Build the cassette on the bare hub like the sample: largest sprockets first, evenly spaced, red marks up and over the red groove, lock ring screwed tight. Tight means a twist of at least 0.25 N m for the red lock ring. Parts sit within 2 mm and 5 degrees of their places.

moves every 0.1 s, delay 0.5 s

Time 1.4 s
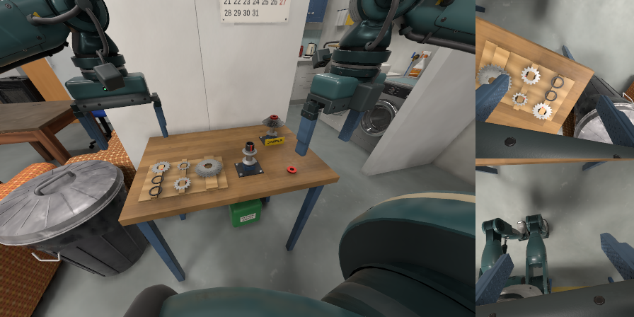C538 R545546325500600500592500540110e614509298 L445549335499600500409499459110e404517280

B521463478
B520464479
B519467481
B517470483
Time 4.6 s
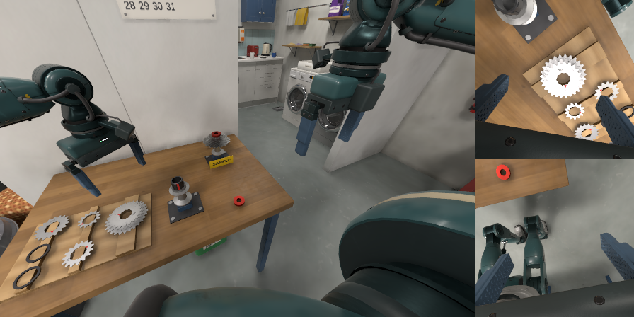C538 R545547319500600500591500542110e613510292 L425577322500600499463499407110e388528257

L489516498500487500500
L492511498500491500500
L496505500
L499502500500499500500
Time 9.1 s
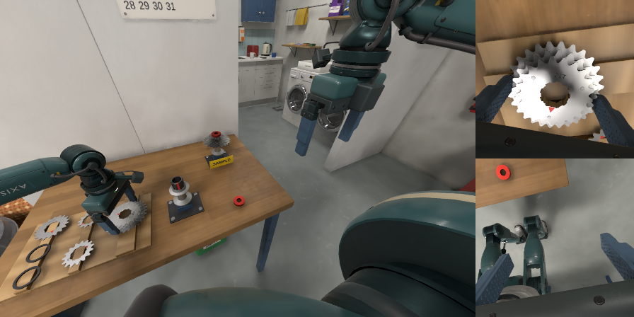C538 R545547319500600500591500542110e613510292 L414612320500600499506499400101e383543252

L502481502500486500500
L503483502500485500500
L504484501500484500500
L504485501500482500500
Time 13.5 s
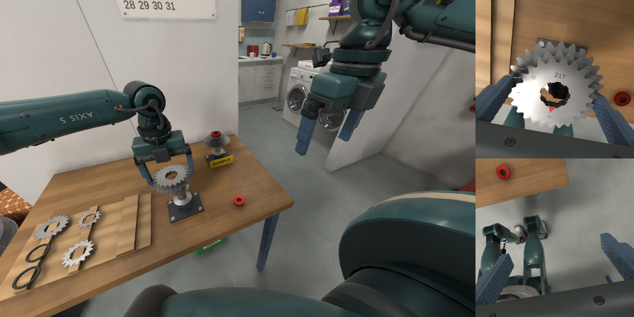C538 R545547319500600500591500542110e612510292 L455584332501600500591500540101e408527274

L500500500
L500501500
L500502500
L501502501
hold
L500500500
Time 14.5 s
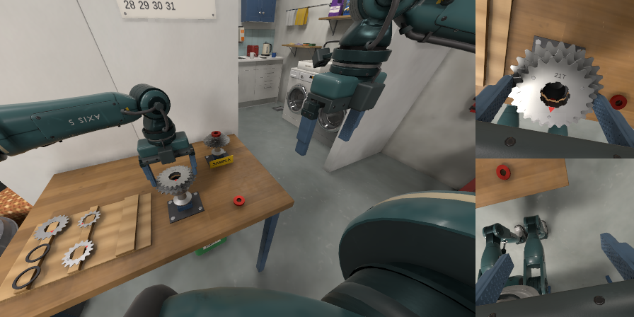C538 R545546319500600500591500542110e612510292 L456585333501600500590500543101e409527275

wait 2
L500500500
L500501499
L500502499
hold
L500502500
hold
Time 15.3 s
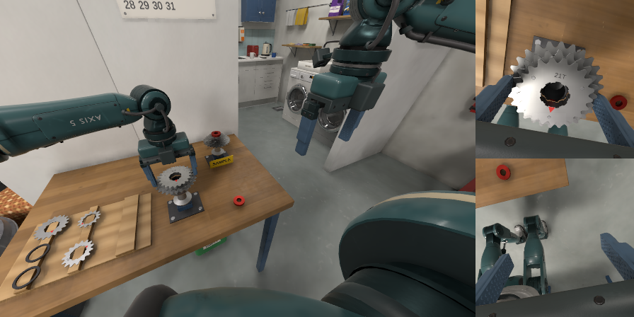C538 R545546319500600500591500542110e612510292 L456585333501600500590500543101e409527275

L500501500
L500500500
hold
hold
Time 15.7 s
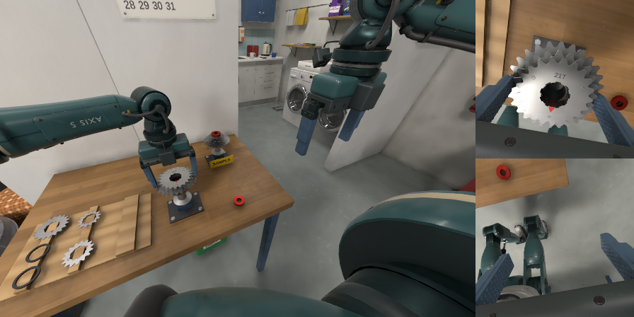C538 R545547319500600500591500542110e612510292 L456586332501600500590499543101e408528275

L500501501
L500502501
L500504500501500500500
L500505500
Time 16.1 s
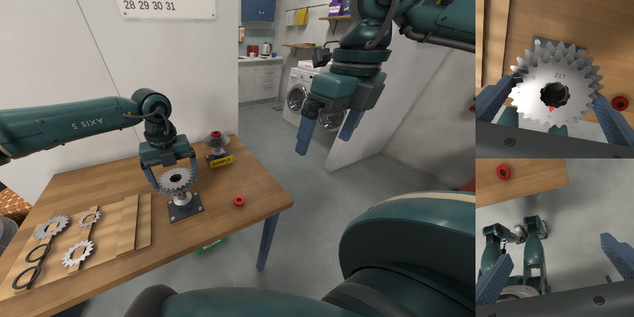C538 R545546319500600500591500542110e612510292 L456587332501600500590499543101e408528275

L500505500
L500505500
L500505499
L500505499
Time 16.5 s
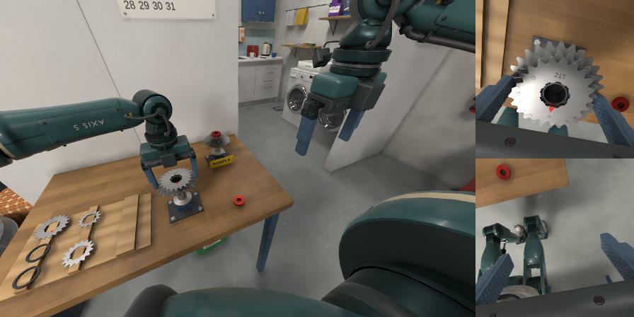C538 R545546319500600500591500542110e612510292 L456588333501600500590499543101e408529275

L500504500
L500503500
hold
hold
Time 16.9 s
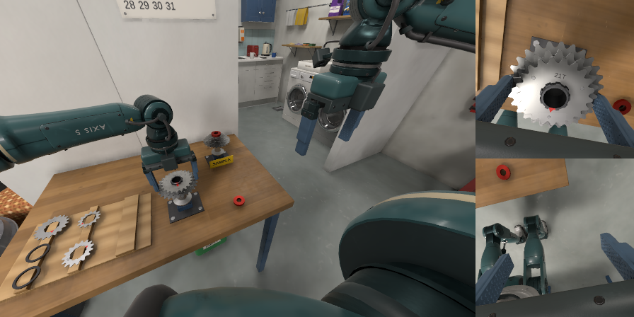C538 R545546319500600500591500542110e612510292 L456591332501600501591499543101e408530275

L500501500500500500514
hold
hold
hold
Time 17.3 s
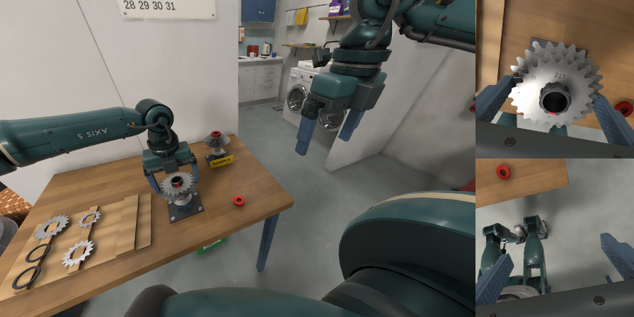C538 R545546319500600500591500542110e612510292 L456592332501600501591499543101e408531275

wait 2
L500491500
L499481499
L497474498
L492475495
L477481485
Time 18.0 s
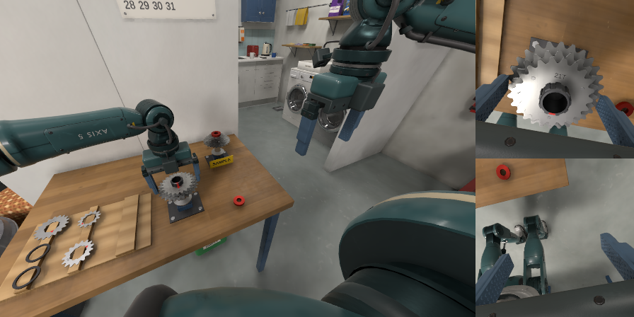C538 R545547319500600500591500542110e612510292 L456592333501600501590499543110e408531275

L462488476
L455494472e462494467
L456499472
L458504472499500500500
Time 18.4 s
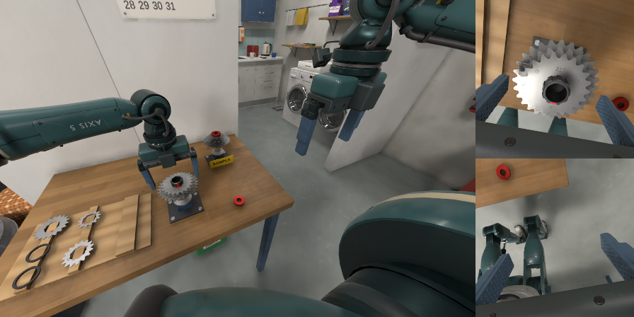C538 R545546319500600500591500542110e612510292 L455584332501600501591499542110e407526273

L458508472
L458510472
L458511472
L459512472
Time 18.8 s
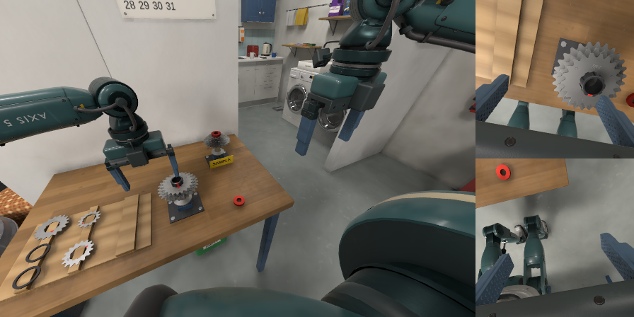C538 R545546319500600500591500542110e613510292 L440580322501600501590499543110e392524260

L459514473
L460515474
L461516475e487507462
L462517474
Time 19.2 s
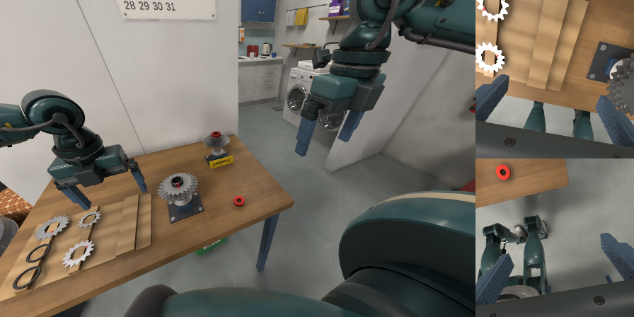C538 R545547319500600500591500542110e613510292 L422583310501600501590499543110e380528245

L463518475
L465520476
L467522477
L470525480
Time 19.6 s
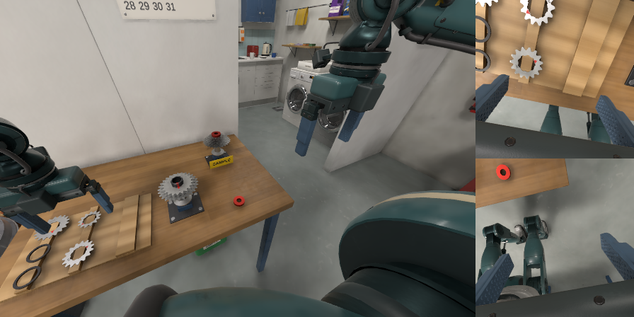C538 R545547319500600500591500542110e613510292 L407588300501600501591499542110e374532232

L472526483
L478522487
L486516491
L493508496
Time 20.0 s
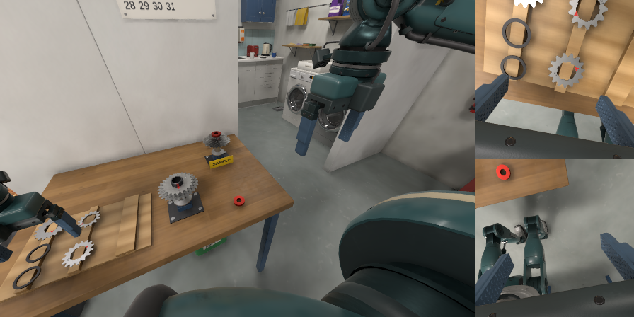C538 R545547319500600500591500542110e612510292 L390597288501600500591499542110e370537214

hold
L500500500
hold
L500500500500500500460
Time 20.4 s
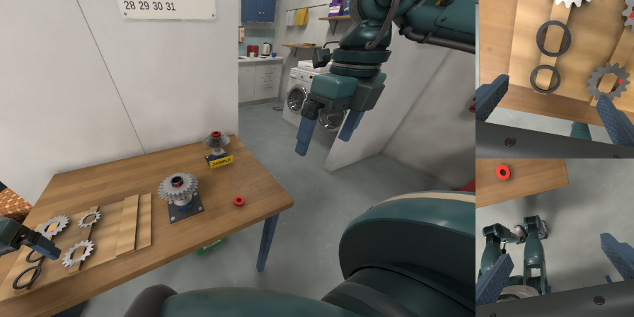C538 R545547319500600500591500542110e613510292 L380606282501600500590499543110e370540208

L500502500500500500460
L500504500500500500460
L500507500500500500460
L500509499
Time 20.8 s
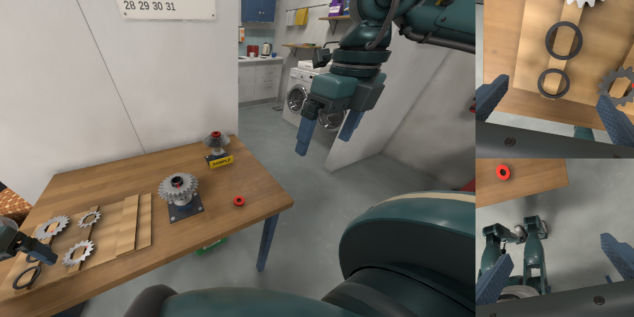C538 R545547319500600500591500542110e612510292 L379608281501600500591499543110e370541207

L500510499
L500510499
L499508500
L499505500
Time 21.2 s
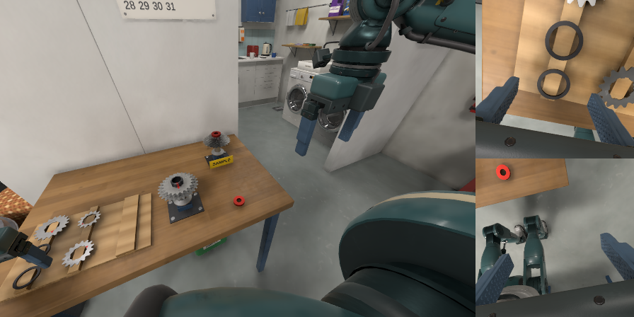C538 R545547319500600500591500542110e612510292 L379610281501600500591499542078e370541207

hold
hold
hold
L500501500
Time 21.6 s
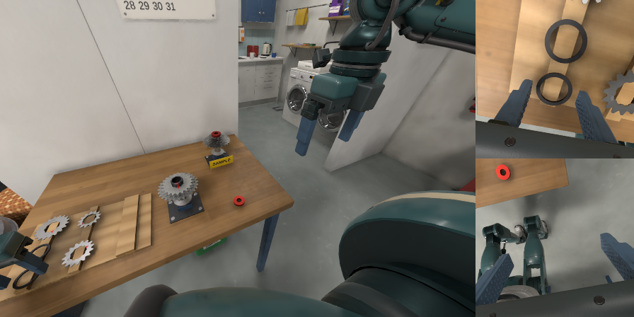C538 R545547319500600500591500542110e612510292 L378614281501600500591499542056e370542207

hold
L500501500
L501501500
hold
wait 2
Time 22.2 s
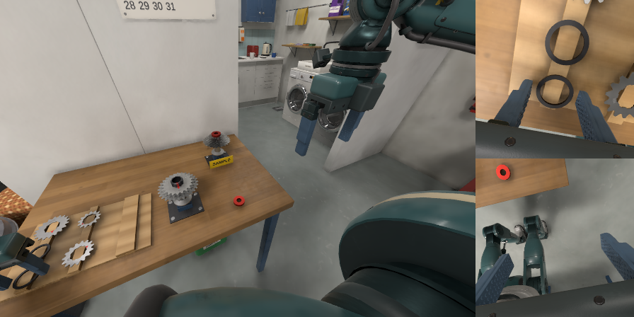C538 R545547319500600500591500542110e612510292 L378615281501600500591499543056e370542208

L500500500500500500494
hold
L499500500500500500494
hold
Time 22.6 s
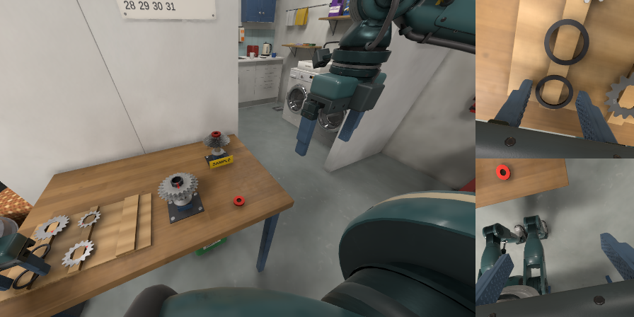C538 R545547319500600500591500542110e612510292 L378615281501600500591499543056e370543208

L500500500500500500494
hold
L500500500500500500494
L500500500
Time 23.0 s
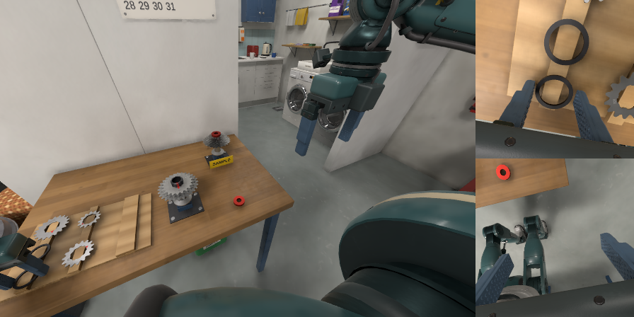C538 R545547319500600500591500542110e612510292 L378615281501600500591499542046e370543208

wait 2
L500492500
L501482500
L503470502e500491497
L507463505e501487503
L516458511
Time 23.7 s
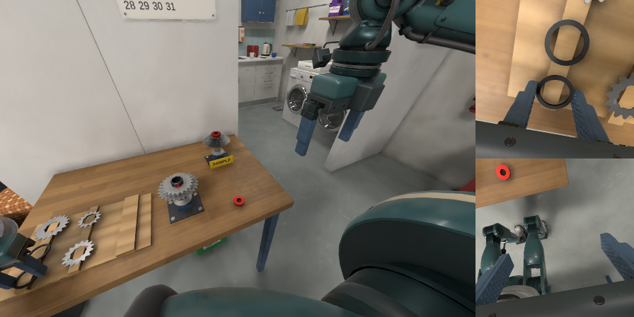C538 R545547319500600500591500542110e612510292 L378615281501600500591499542044e370543208

L525459516
L531465521
L533476522
L533483524
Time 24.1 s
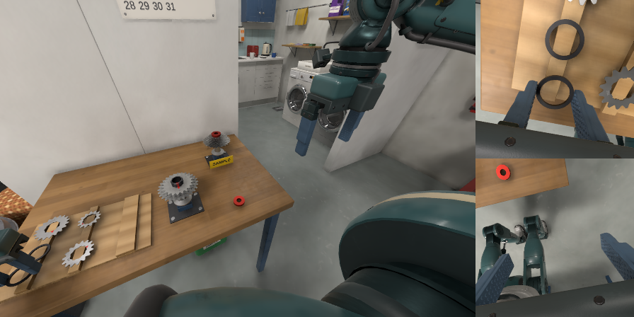C538 R545547319500600500591500542110e613510292 L379608281501600501590499543044e370541207

L534488525
L537491526
L539492526
L541491528e515489540
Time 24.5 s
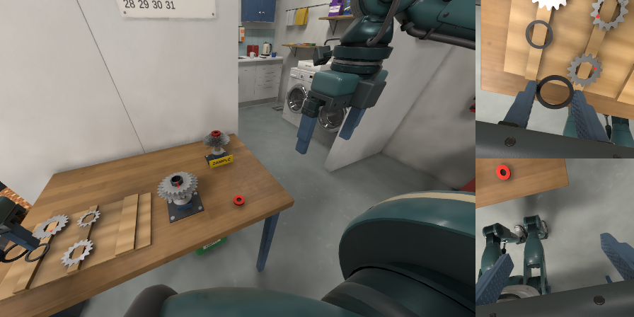C538 R545543316500600500591500542110e612507289 L389587286500600500591499542044e370531215

L542491528e518488540
L543493529e521490540
L544496529e525493541
L545497529
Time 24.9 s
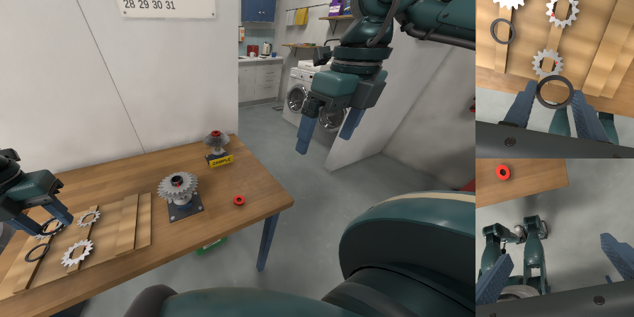C538 R544544316500600500591500542110e612507289 L402583295501600500591499542044e372528227

L545498528
L543498526
L541500525
L537505524
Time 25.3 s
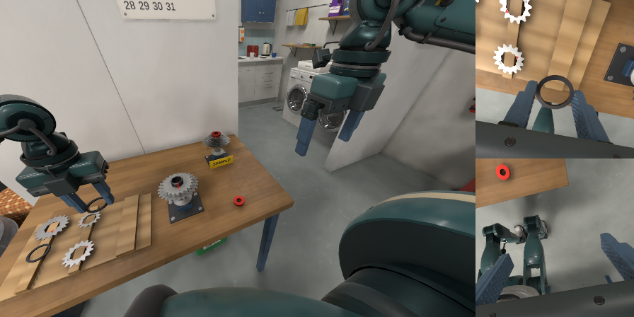C538 R545547319500600500591500542110e612510292 L423582311500600500591500542044e383526250

L533510523
L526510519
L518508513
L509505507
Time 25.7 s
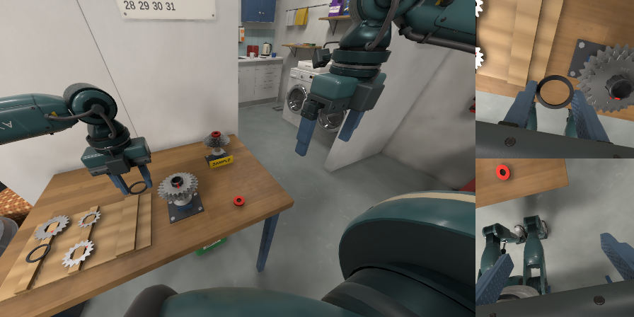C538 R545547319500600500591500542110e612510292 L441581322501600500591500543044e396525265

hold
hold
hold
hold
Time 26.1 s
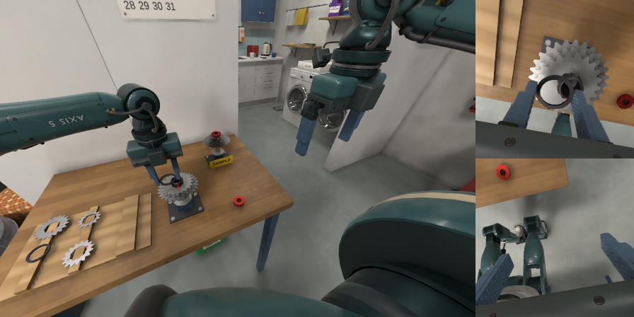C538 R545547319500600500591500542110e612510292 L454585331501600500591499542044e407527274

L501500500
L502500500
L503501500
L503502500
L502503500
